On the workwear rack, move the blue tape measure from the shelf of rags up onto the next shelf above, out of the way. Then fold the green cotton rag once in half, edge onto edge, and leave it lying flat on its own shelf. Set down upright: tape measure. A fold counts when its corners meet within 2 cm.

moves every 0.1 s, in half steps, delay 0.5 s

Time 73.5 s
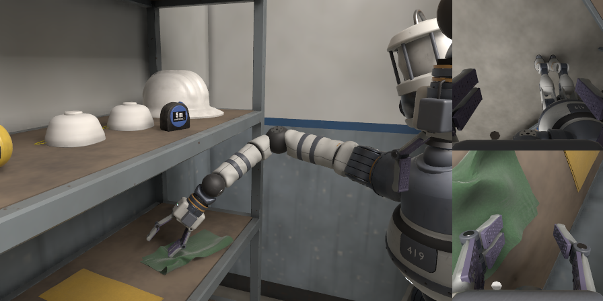C513 R451624494434574485428432483072e541555537 L567539356500600500460500592120e625511337

Re505514507
Re507526510
Re507532510
Re506530508
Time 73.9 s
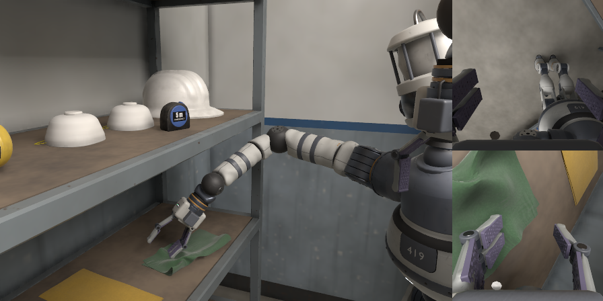C513 R452624492436574478430433476072e541555537 L567539356500600500460500592120e625511337

Re509530509
Re505530507
Re504528505
Re507526506
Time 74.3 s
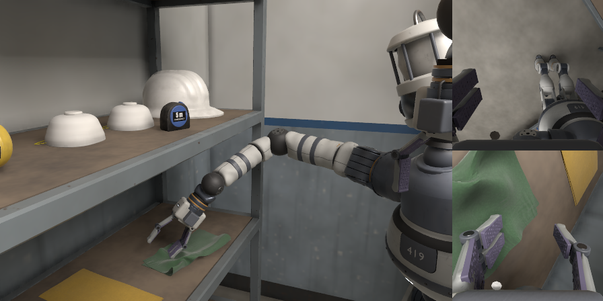C513 R452624492436574478430433476072e542557538 L567539356500600500460500592120e625511337

Re506526504
hold
Re506516504
hold
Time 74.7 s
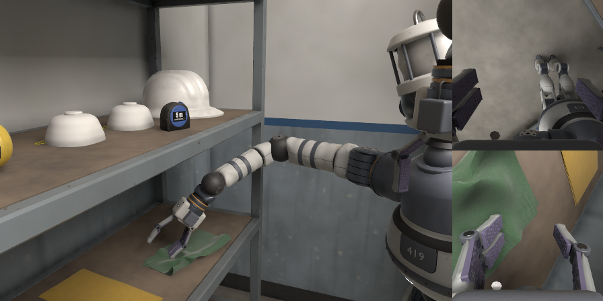C513 R452624492436574478430433476072e543563540 L567539356500600500460500592120e625511337

hold
hold
hold
R498484501
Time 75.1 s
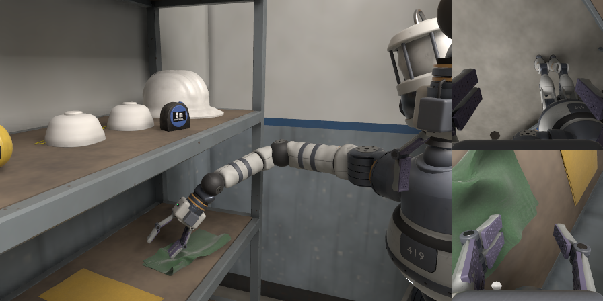C513 R452624492436574478430432476072e544567541 L567539356500600500461500592120e625511337

R499466503500502500500
R501450506498510501500
R506454513499520498500
R512468523499538498500
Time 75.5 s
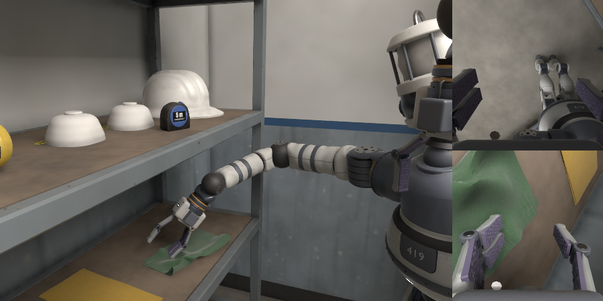C513 R452624492436574478430432476072e544568541 L567539356500600500460500592120e625511337

R519486533498554496500
R525498537498564496500
R526498539498566496500
R526498539498566496500
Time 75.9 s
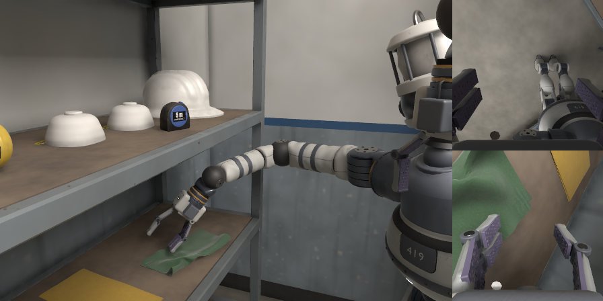C513 R452618493435574480429432479073e545567541 L567539356500600500460500592120e625511337

R526500539498566496500
R528500538498568496500
R528500538498568496500e475506474
R528500538498566495500e474508472
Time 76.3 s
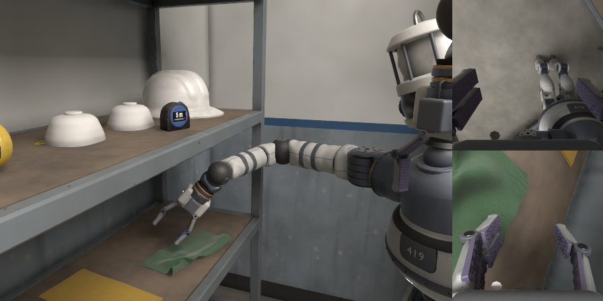C513 R456615498434575499425434502073e545566542 L567539356500600500460500592120e625511337

R528500538499566494500
R530500537499566494500
R529498535500566496500
R529500535498564496500
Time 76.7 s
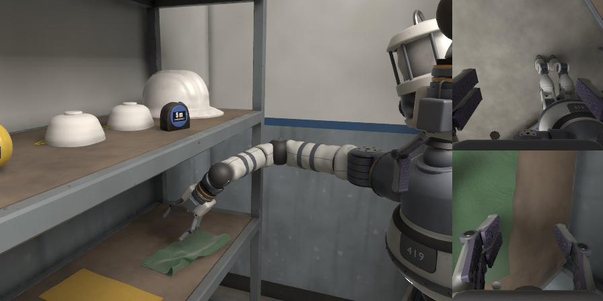C513 R461614507443577529434436539073e542565539 L567539356500600500460500592120e625511337

R527502532498560496500
R523514527498546496500
R515528520500530496500
R509538516501516497500
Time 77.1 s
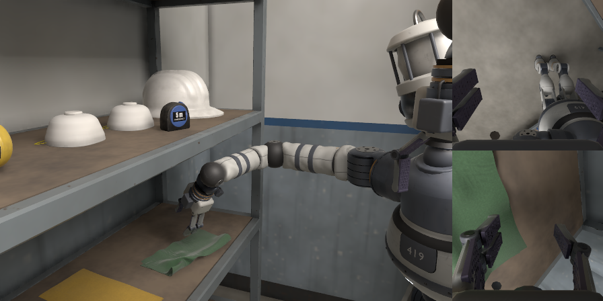C513 R467614514463579549455438565073e538566534 L567539356500600500460500592120e625511337

R504536509
R502524505e503514503
hold
hold
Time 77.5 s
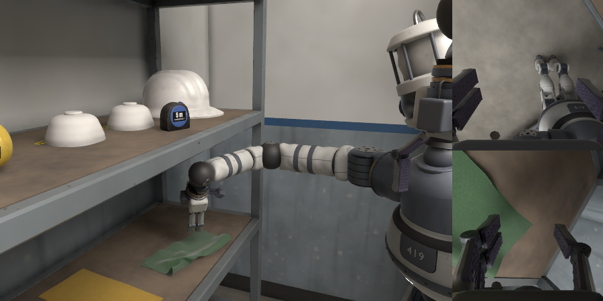C513 R471614519482580557478440577073e534566529 L567539356500600500460500592120e625511337

hold
R511488495500490500500
R525474491500478500500
R538466487500466500500
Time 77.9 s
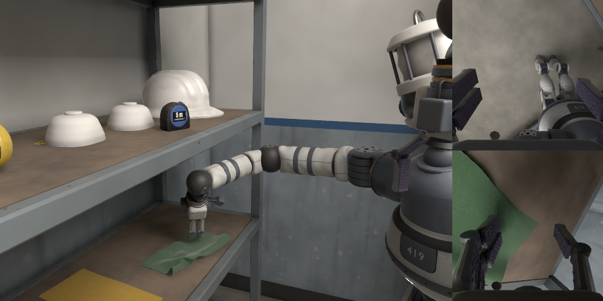C513 R473621522487580559483440578073e534568528 L567539356500600500460500592120e625511337

R544470485500462500500
R549482483500458500500
R551494482499458498500
R553502481499458498500
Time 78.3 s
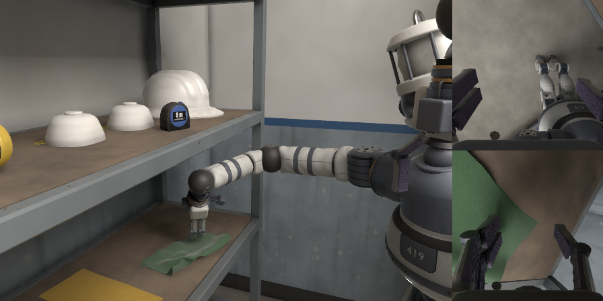C513 R474620521485580558480440577073e534569529 L567539356500600500461500592120e625511337

R547506483499462498500
R534516487499472498500
R519526494499484498500
R505530498
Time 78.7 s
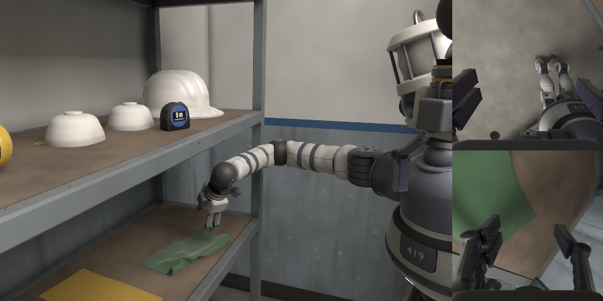C513 R483615518469579552461439569073e542566539 L567539356500600500460500592120e625511337

R500528500
R497524503
R493522505
R493520505
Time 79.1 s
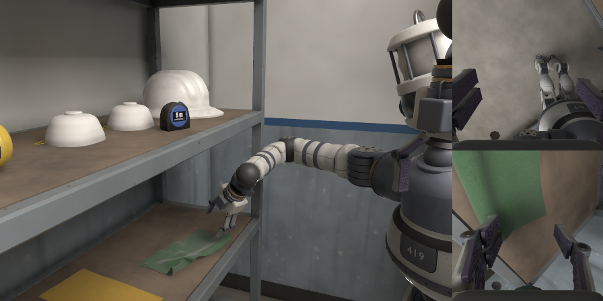C513 R491617515459580544446440558073e551565546 L567539356500600500460500592120e625511337

R495518504
hold
R498504501
hold
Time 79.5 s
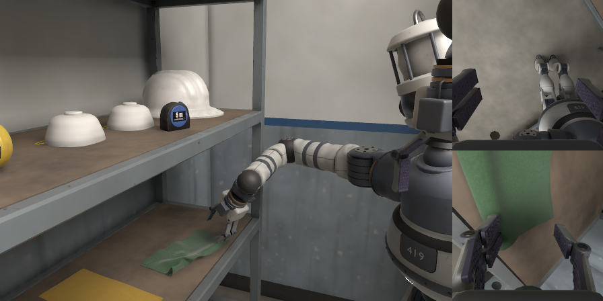C513 R491622516458580543445440558073e551566547 L567539356500600500461500592120e625511337

hold
R500488500
R498474501
R496462502500504500500
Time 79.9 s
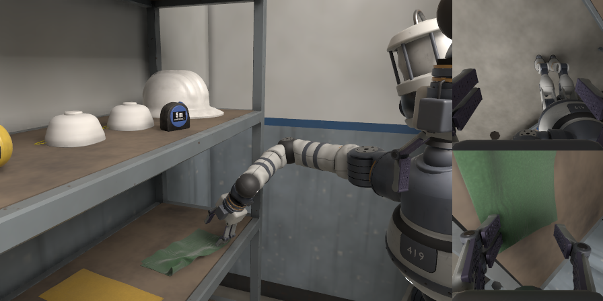C513 R490624516459580543445440558073e551566546 L567539356500600500460500592120e625511337

R493460503500510500500
R484470507500522500500
R473484512500534500500
R468494512502540499500e454510461
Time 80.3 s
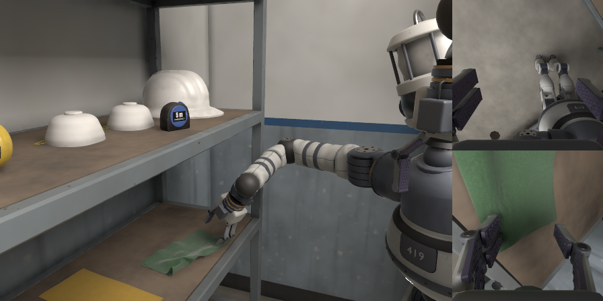C513 R490623516459580543445440558073e551566546 L567539356500600500460500592120e625511337

R468498512502542499500
R468500512501542502500
R467500515501540502500
R469508514501534502500
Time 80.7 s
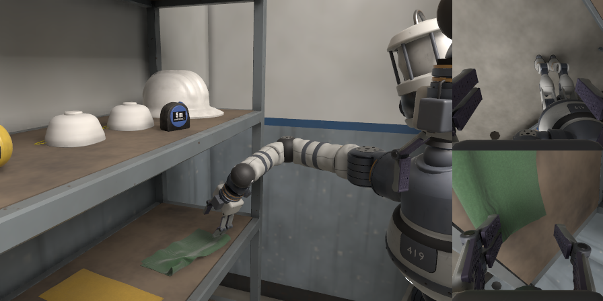C513 R488617517463580547451440563073e550565545 L567539356500600500460500592120e625511337

R470518511501526502500
R475526507501514502500
R480528504
R488520503
